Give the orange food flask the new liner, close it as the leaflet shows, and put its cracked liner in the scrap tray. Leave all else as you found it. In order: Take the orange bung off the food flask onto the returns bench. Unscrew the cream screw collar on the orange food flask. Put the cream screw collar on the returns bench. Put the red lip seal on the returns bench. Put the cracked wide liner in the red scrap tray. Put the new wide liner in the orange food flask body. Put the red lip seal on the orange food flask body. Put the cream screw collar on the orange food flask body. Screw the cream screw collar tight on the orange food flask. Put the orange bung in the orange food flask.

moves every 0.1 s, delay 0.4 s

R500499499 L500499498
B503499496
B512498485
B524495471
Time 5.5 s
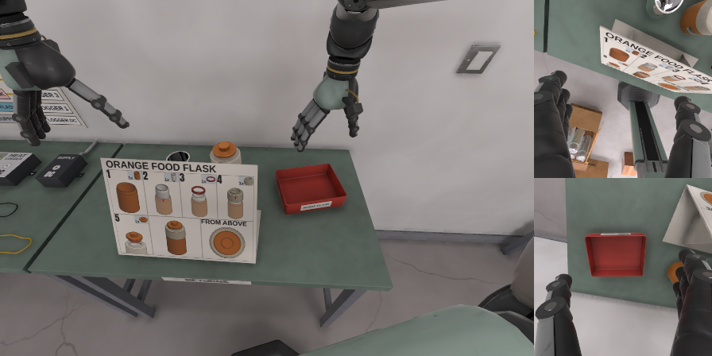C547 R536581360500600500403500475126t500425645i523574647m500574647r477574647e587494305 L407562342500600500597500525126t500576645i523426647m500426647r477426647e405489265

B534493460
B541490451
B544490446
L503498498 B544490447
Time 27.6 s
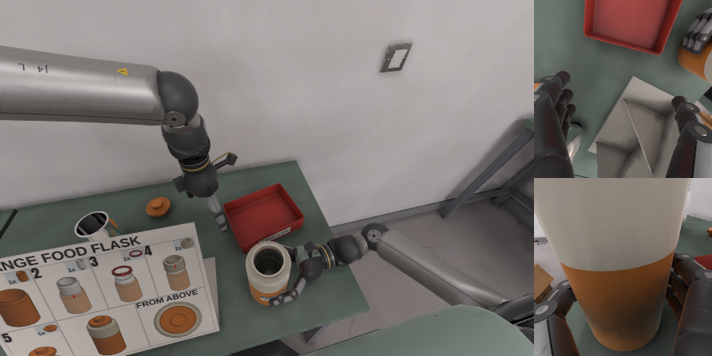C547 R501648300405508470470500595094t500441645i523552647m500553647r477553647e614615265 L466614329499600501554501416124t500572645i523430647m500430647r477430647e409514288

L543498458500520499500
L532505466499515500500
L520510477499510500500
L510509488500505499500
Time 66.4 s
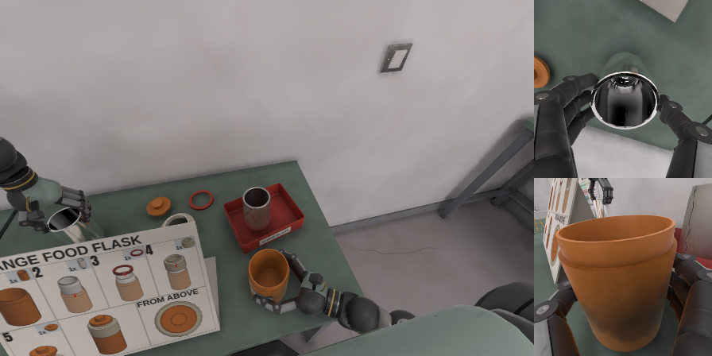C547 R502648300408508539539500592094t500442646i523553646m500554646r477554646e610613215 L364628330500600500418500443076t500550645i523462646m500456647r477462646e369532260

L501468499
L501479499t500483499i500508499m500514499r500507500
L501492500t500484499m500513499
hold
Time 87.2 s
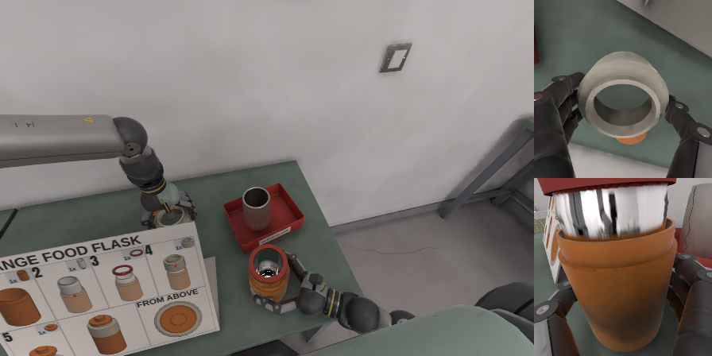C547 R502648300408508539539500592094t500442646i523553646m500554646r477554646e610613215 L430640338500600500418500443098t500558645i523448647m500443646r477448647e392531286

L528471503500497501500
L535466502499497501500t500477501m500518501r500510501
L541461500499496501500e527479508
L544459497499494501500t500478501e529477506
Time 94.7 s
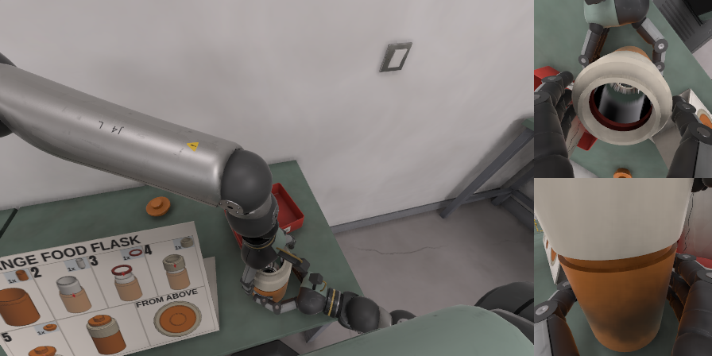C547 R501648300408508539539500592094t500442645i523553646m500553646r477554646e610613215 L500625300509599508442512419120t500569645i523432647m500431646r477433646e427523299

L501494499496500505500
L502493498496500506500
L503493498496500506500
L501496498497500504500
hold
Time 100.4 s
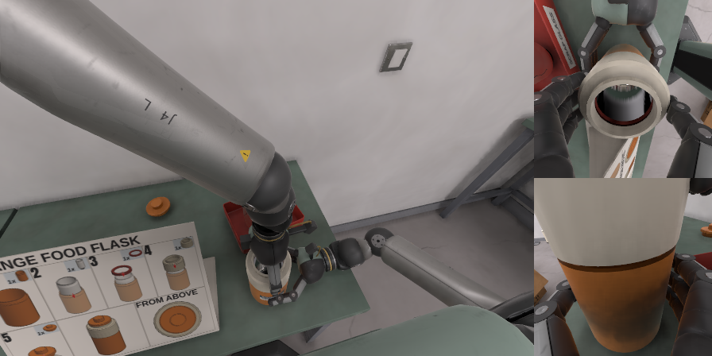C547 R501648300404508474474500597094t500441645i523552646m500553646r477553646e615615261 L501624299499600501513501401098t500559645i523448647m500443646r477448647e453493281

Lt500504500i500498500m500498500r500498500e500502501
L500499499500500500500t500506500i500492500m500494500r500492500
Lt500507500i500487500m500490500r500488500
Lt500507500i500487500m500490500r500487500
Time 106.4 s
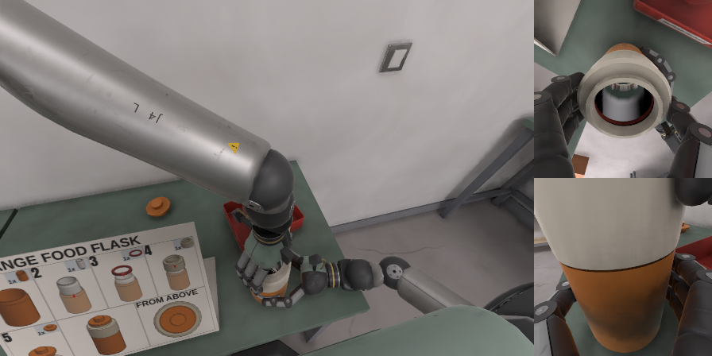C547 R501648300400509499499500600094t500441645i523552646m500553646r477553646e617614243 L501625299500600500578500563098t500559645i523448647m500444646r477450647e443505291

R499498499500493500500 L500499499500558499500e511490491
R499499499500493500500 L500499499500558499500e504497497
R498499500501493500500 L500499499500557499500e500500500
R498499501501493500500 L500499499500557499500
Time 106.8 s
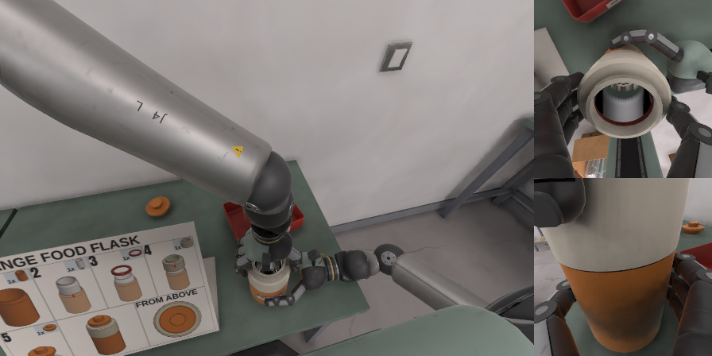C547 R501648300401509489488500599094t500441645i523552646m500553646r477553646e617615250 L501625299499600500598500482098t500559645i523448647m500444646r477449647e447499287

R499499500500493500500 L500499499500555499500
R499499500500494500500 L500499498500546500500
R499499500500495500500 L500499498499533500500
L500499498499519499500
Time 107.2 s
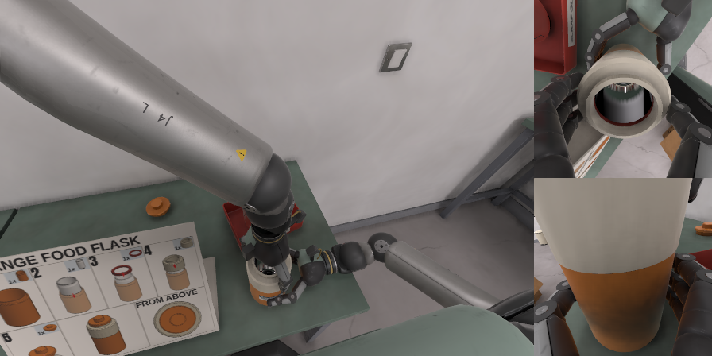C547 R501648300403508478478500598094t500441645i523552646m500553646r477553646e616615258 L501625299499600500549501413098t500559645i523447646m500444646r477449647e450497285

hold
hold
hold
Rt500532500i500484501r500483501 L501498497500500500500t500487501i500508500m500509500r500506500
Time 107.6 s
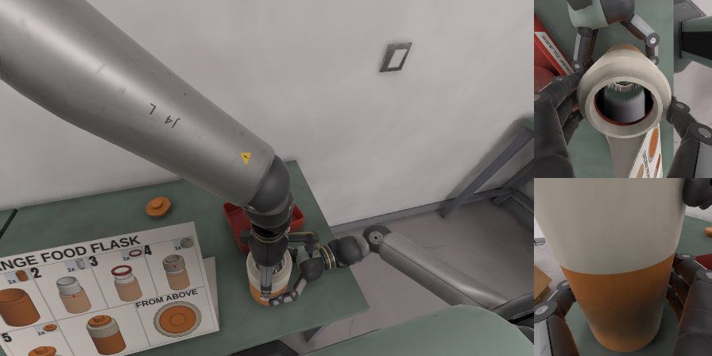C547 R501648300404508472472500596094t500441645i523552646m500553646r477553646e614615264 L500625300499600501492501400098t500559645i523447646m500444646r477450647e453494282

R499499499 L501497497500498500500t500496500i500502500m500503500r500502500
R499499499 L500498498499499500500t500501500i500499500m500499500r500499500
R499499499500498499500 L500498498
Rt500534499r500482500 L500498498500501499500t500501500i500499500m500499500r500499500
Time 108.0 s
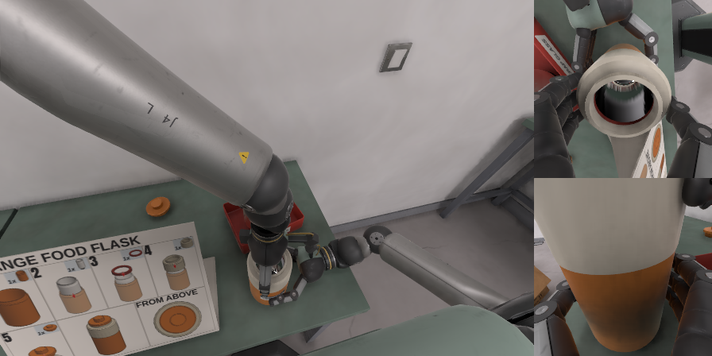C547 R501648300404508473473500596094t500441645i523552646m500553646r477553646e614615263 L500625300500600501492501400098t500559645i523447646m500444646r477450646e453494282

Lt500501500r500499500
Lt500503500i500497500m500497500r500497500
Lt500506500i500493500m500493500r500491500
Lt500508500i500490500m500490500r500484500
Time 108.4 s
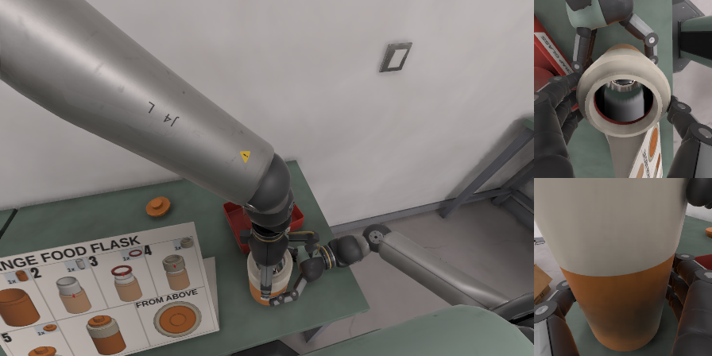C547 R501648300405508471471500596094t500440645i523552647m500552646r477553647e614615264 L501625299499600500494500400101t500561645i523445646m500442646r477448646e453494282

Lt500507500i500490500m500491500
Lm500496500r500492500
Lr500499500
Lm500502500
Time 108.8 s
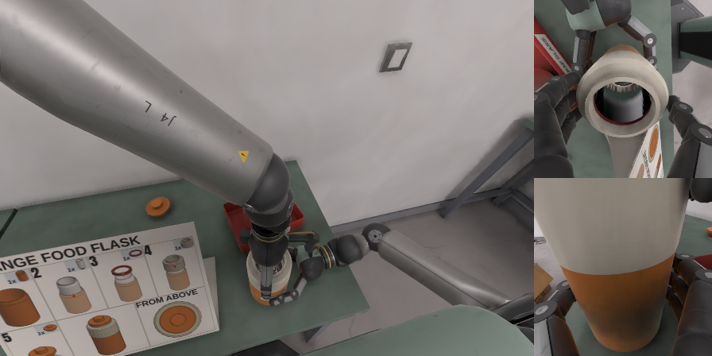C547 R501648300405509471471500596094t500441645i523552647m500553646r477553647e614615265 L501625299500600500494500400109t500564645i523440646m500437646r477442647e453494282

L499497499
L500484498
L498470499500499500500t500497500i500503500m500502500r500502500
L487465509500494500500t500494500i500506500m500505500r500505500e482481482
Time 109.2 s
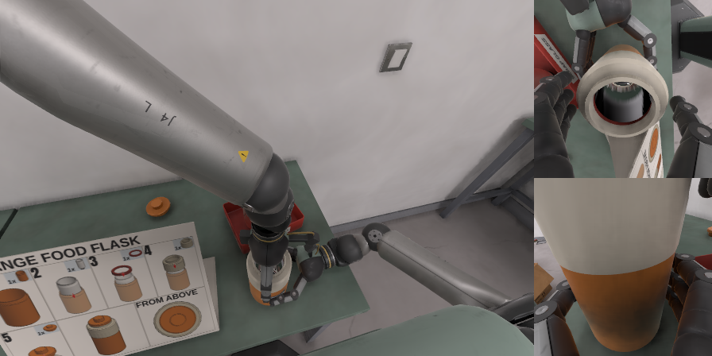C547 R501648300405509470470500596094t500441645i523552647m500553646r477553647e614615265 L501625299500600500493500400121t500569645i523432646m500431646r477432647e453494282

L475467522500488500500m500506500r500505500
L464480534500482500500i500506500m500506500r500505500
L456495541500478500500t500498500r500504500
L451505542500475500500t500498500
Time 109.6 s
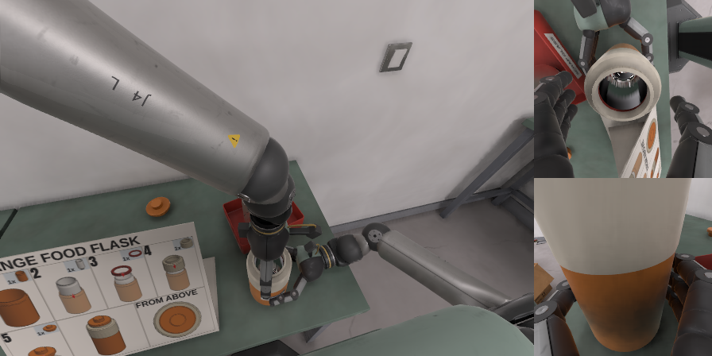C547 R501648300405508470470500596094t500441645i523552647m500553646r477553647e614615265 L500616300500600500495500400118t500569645i523433646m500433646r477433647e450490278

L450510540500473500500t500497500
L450511537500472501500t500497501i500503501m500503501r500502500
L450512535500471501500t500500501i500500501m500501500r500501500e468525516
L450514534501470500500t500499500e459534518
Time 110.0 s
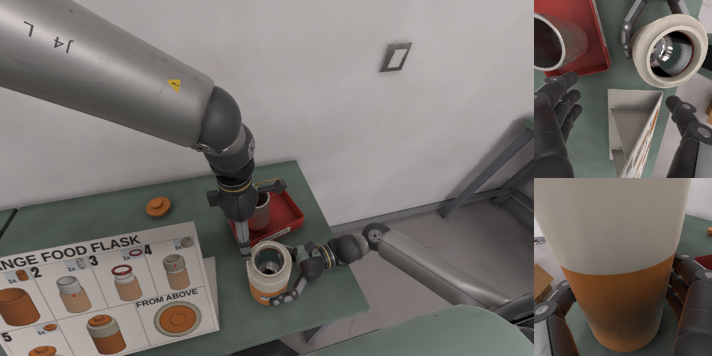C547 R501648300405509471470500596094t500441645i523552647m500553646r477553647e614615265 L484610316501600500524500403106t500564645i523440646m500440646r477439647e438487276

L449517533501469500500i500499500m500499500e459539517
L448518532501469501500e463542514
L448519531501469501500e468543512
L448520528500470500500e474540509
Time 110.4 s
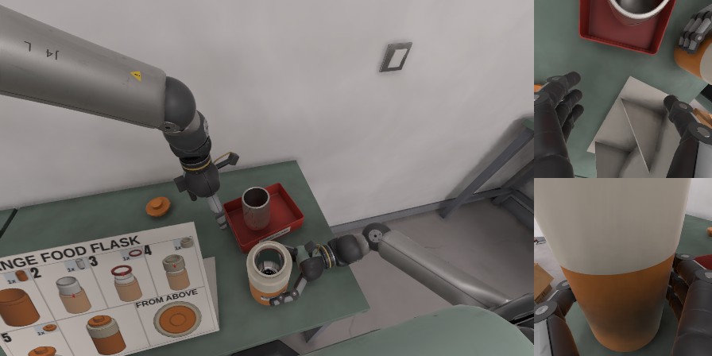C547 R501648300405509471470500596094t500441645i523552647m500553646r477553647e614615265 L462615332500600499563499422103t500562646i523441647m500441647r477441647e424496282

L447521526500471500500e478540508
L447525524501473501500e484539508
L449528523501475501500e490540508
L451530521501478501500e496539509
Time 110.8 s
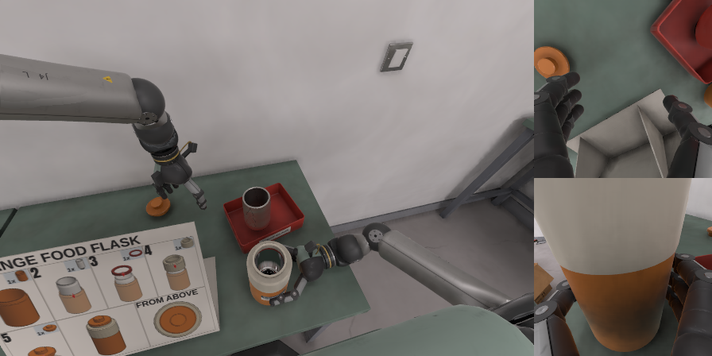C547 R501647300405509471470500596094t500441645i523552647m500553646r477553647e615615264 L439623347500600500592500460103t500561645i523441647m500440647r477441647e407513287

L456530518501481501500
L469526513501487500500
Rt500535499i500483500m500482501 L482521507501492500500
L492511503
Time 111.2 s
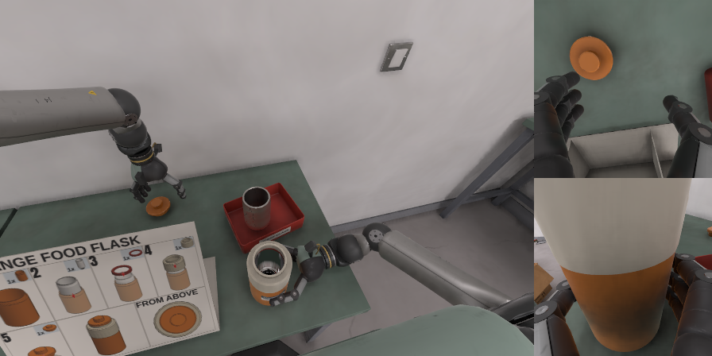C547 R501647300405509471470500596094t500441645i523552647m500553646r477553647e615615264 L416635358500600499600500500103t500561645i523441647m500440647r477441647e400530290

hold
hold
L500499498
L500501498t500498500i500501500m500502500r500502500
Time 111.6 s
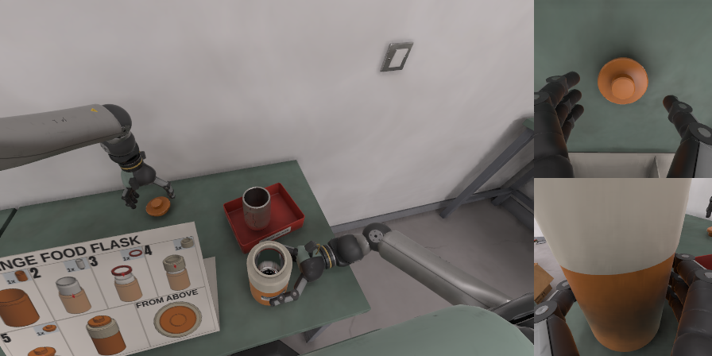C547 R501647300405509471470500596094t500441645i523552647m500553646r477553647e615615264 L404646363501600499598500518103t500561645i523441647m500440647r477441647e400542293

L499509498t500495500i500504500m500505500r500505500
L499518498t500492500i500508500m500508500r500509500
L499521498t500489500i500510500m500511500r500511500
L499518499i500511500m500512500r500512500e504520504
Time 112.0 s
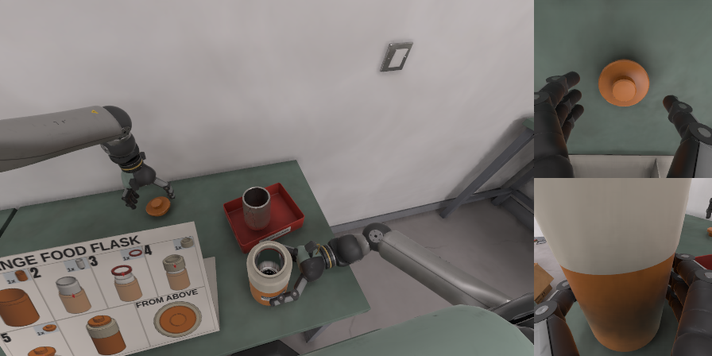C547 R501647300405509470470500596094t500441645i523552647m500553647r477553647e615615264 L404646363500600500598500518103t500561645i523441647m500440647r477441647e400543293

L499510499t500493500i500511500m500512500r500512500e503516502
Lt500495500i500510500m500505500r500505500
Lt500497500i500504500m500501500r500505500
Lt500504500i500500499r500501500
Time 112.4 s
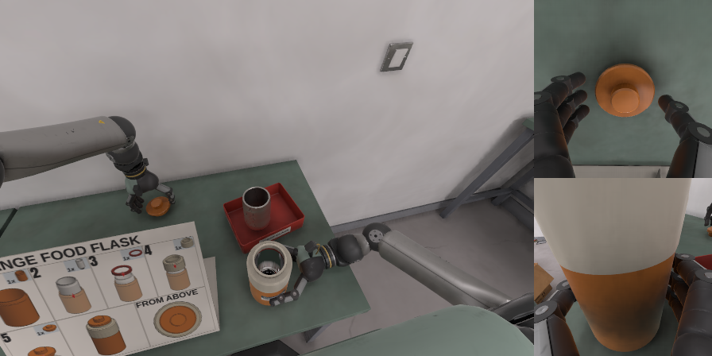C547 R501648300405509471470500596094t500441645i523552647m500553647r477553647e615615264 L404654363500600500598500518086t500553645i523449647m500449647r477450647e401547294

Lt500492500i500504500m500507500r500506500
Lt500479498i500511499m500514499r500512499
Lt500468495i500516498m500519498r500517498
Lm500519498
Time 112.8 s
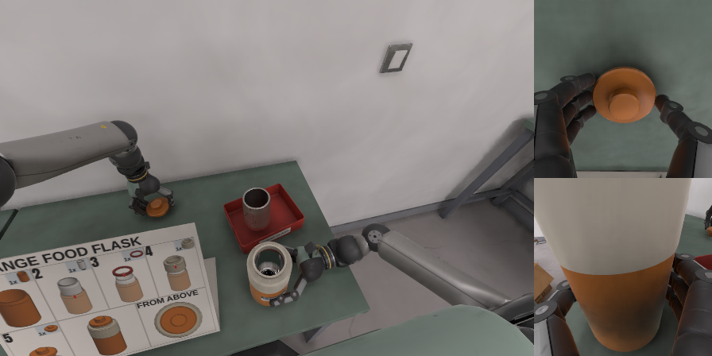C547 R501648300405509471470500596094t500441645i523552647m500553647r477553647e615615264 L403657363500600500598500518077t500549645i523458647m500454647r477458647e401552294

L501498499t500469494i500516497m500523497r500518497
Lt500472495i500515498m500522497r500517497
Lt500475496i500513498m500521497r500515497
Lt500476497i500512499m500519498r500514498
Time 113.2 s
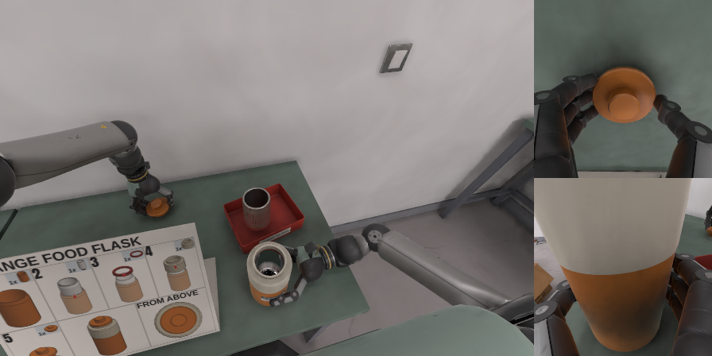C547 R501648300405509471470500596094t500441645i523552647m500553647r477553647e615615264 L403657363500600500598500518074t500547645i523461646m500456647r477462647e401552294

L500494498t500478498i500511499m500518499r500512499
L500485498t500478498i500510499m500517499
L500475498t500479498
L500469498i500509499m500516498r500511498
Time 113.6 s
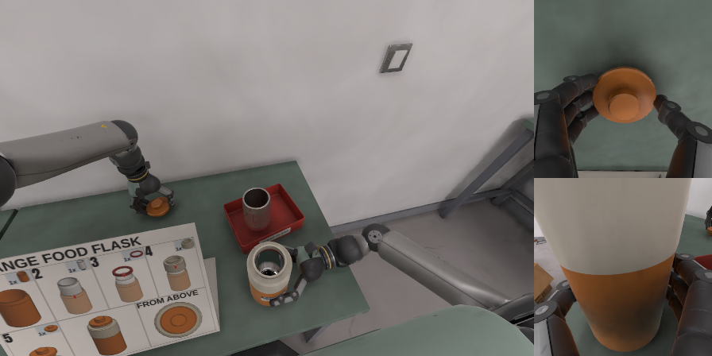C547 R501648300405509470470500596094t500441645i523552647m500553647r477553647e615615264 L404657363500600500598500518073t500548645i523462646m500457646r477463646e401552294

L500473498
L500486498
hold
hold
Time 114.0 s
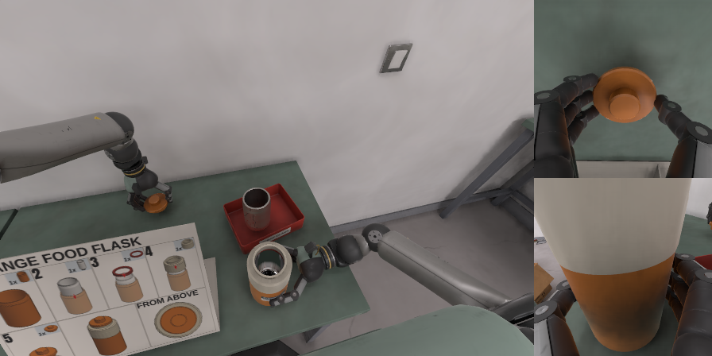C547 R501648300405509470470500596094t500441645i523552647m500553647r477553647e615615264 L404649363500600500598500518074t500548645i523462646m500457647r477463647e400548293

hold
hold
L514493497
R500499499 L529486496500501500500
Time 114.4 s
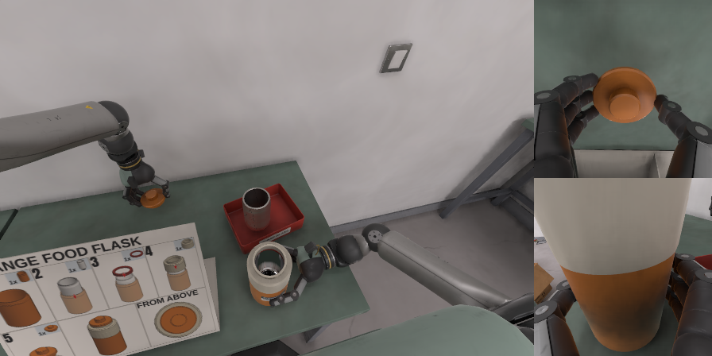C547 R501648300405509470470500596094t500441645i523552647m500553647r477553647e615615264 L404644363500600500598500518074t500548645i523462646m500457647r477463647e399543293

L542479492500502500500
L549475488500503499500
L553474485500503498500
L553474482500503498500
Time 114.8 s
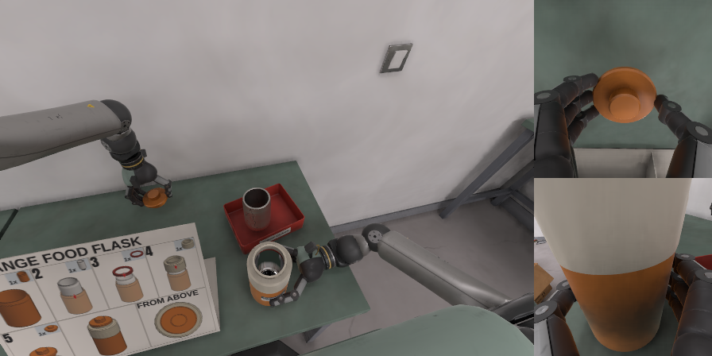C547 R501648300405509471470500596094t500441645i523552647m500553647r477553647e615615264 L408642362500600500598500517074t500548645i523462646m500457647r477463647e399543292

L554473480500504498500
L552472479500504498500
L552473476500505498500e514481501
L552473471499505498500e517475499
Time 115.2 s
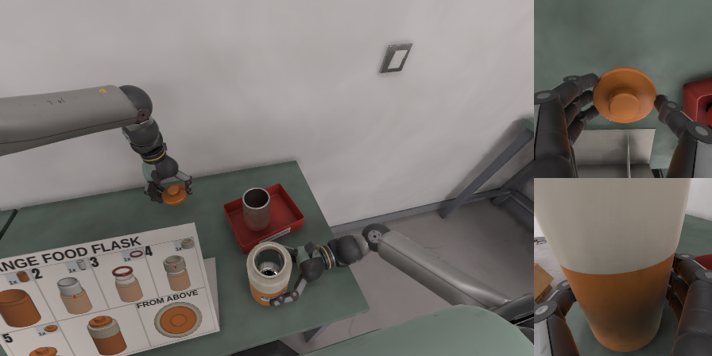C547 R501648300405509470470500596094t500441645i523552647m500553647r477553647e614615265 L430632358502600500599498513074t500548645i523462646m500457647r477463647e401536292

L548474468499504498500e515478498
L547473466500504498500
L545474464500505498500
L544475462499505498500e516478497
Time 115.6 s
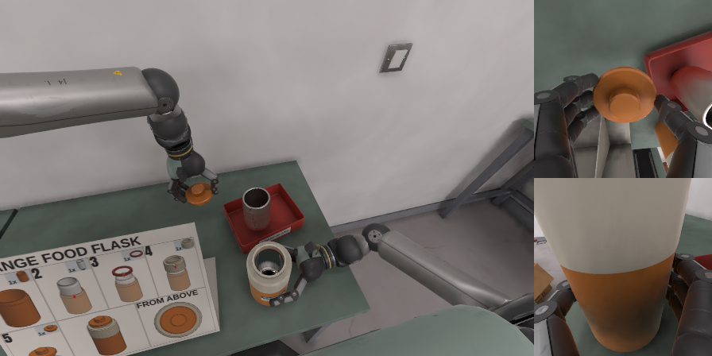C547 R501648300405509470470500596094t500441645i523552647m500553647r477553647e614615264 L453620348504600501600496507074t500548645i523462646m500457647r477463647e404528292

L543477458499504498500e517476496
L540481454499504498500e513484497
L538485450499504498500
L536491450500504498500
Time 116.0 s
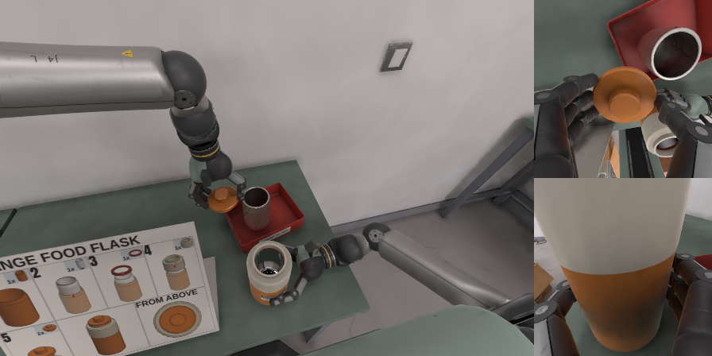C547 R501648300405509470470500596094t500441645i523552647m500553647r477553647e615615264 L474608333506600500600494500074t500548645i523462646m500457647r477463647e410519291

L531502453500503498500
L525514460499503499500
L515522475499502499500
L506524489
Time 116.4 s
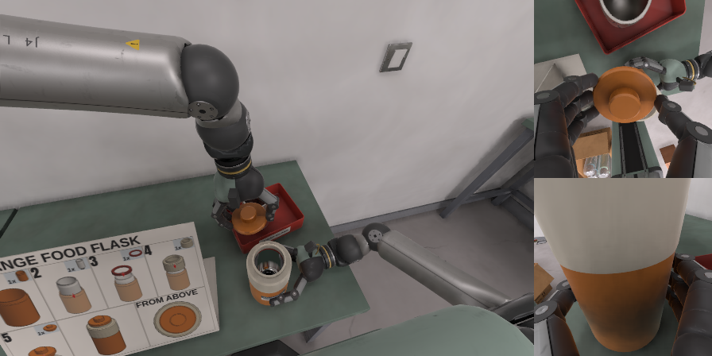C547 R501648300405509470470500596094t500441645i523552647m500553647r477553647e614615265 L492601314508600500599492494074t500548645i523462646m500457647r477463647e416511290

L500518497
L498510499
L497505498
L496502499500500501500
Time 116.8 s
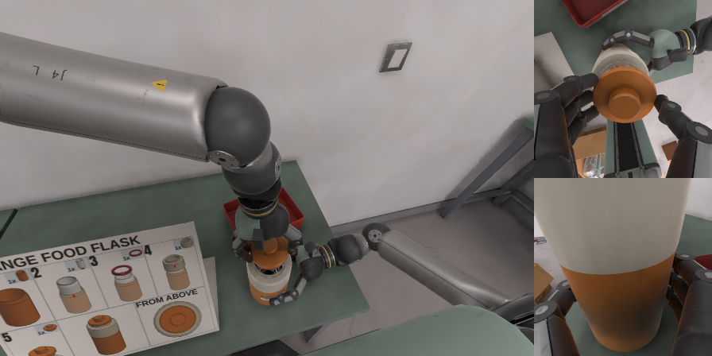C547 R501648300405509470470500596094t500441645i523552647m500553647r477553647e614615265 L501608300509600499599491491074t500548645i523462646m500457647r477463647e423513294

L498501499501500504500
L501502499501500506500
L503504499501500506500
L503505499501500505500
